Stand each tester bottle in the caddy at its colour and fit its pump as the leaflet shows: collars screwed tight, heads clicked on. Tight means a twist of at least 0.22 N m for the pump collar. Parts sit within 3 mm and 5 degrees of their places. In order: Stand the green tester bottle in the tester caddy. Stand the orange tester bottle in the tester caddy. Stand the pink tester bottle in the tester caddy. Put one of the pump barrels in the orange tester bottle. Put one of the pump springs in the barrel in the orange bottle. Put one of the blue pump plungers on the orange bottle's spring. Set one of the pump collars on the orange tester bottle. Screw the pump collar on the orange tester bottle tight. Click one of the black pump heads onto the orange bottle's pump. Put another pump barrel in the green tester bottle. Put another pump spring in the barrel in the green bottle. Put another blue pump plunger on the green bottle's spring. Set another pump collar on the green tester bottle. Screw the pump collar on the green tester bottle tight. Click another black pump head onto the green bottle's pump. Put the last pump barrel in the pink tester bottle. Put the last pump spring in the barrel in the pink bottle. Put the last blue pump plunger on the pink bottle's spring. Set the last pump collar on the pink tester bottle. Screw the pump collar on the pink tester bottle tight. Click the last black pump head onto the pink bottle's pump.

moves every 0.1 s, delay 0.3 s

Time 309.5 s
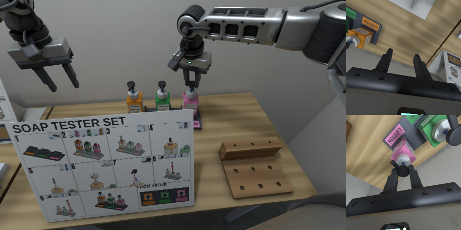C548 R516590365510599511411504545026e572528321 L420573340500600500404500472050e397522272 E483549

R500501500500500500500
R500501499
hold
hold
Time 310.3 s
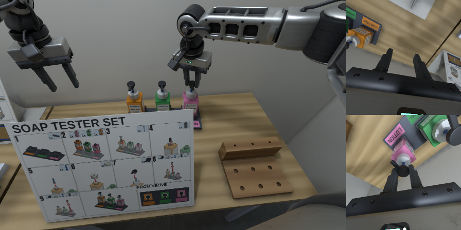C548 R516589365510599510411505545026e571528321 L420573340500600500404500471050e397521272 E483549

hold
hold
hold
hold
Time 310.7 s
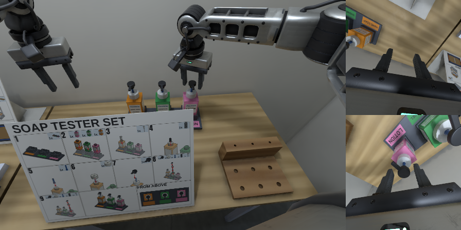C548 R517590364510599510411505545048e572528321 L420573340500600500404500472050e397521272 E483549

hold
R499497500499500501500
R499495500497500503500
R499495499497500504500
R500495499497500503500
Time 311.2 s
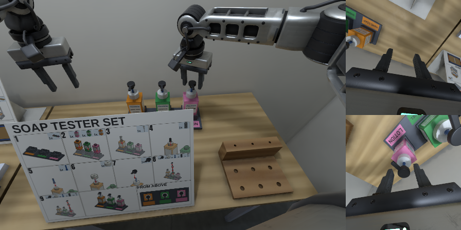C548 R517589364510599509411505545048e572528321 L420573340500600500404500472050e397521272 E483549

R499495499497500503500
R498495500497500504500
R499495499497500504500
R500496499497500503500
